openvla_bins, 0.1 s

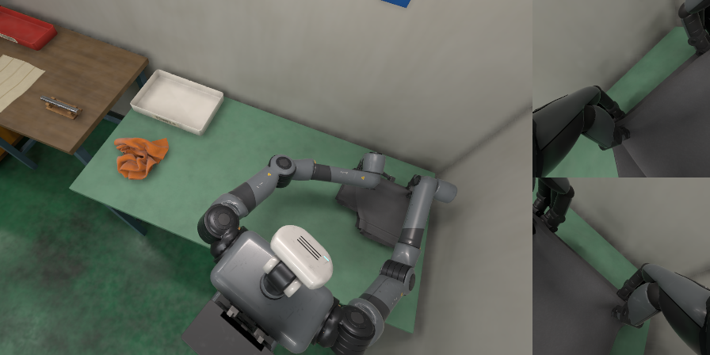R 611 63 1239, -11 53 84, 27 -80 54, 4, tips 17 31 124, 24 52 125, 6 51 126, -13 49 121. L 428 -19 1264, -13 53 84, -46 72 -53, 3, tips 16 -34 123, 24 -53 125, 6 -53 125, -13 -49 122. Base. Camera 1162, 8 -44 -90

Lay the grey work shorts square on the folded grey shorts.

128 127 129 128 128 128 0 128 128 128 128 128 128 128 128 128 128 128 128 128 127 129 128 128 128 1 128 128 128 128 128 128 128 128 128 128 128 128 128 128 128
